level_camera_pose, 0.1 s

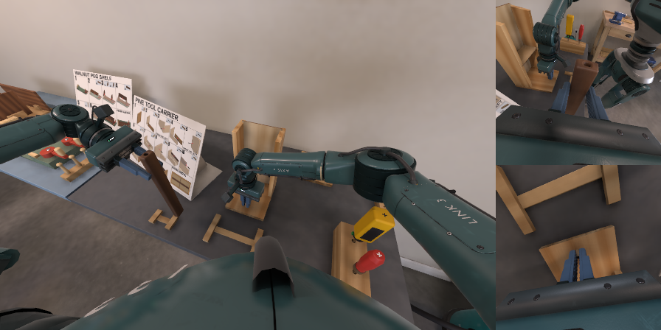R -6 551 345, 0 100 0, -90 0 43, 6. L -239 321 298, 83 47 -31, -35 1 -94, 31. Base. Head 6 46. Camera 592, 0 72 70, 100 0 0
R498638336500600500410500543006 L440580325583547469465501406031 B500500500 E500500

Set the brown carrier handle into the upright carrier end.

R498639336500600500410500543000 L440580325583547469465501406000
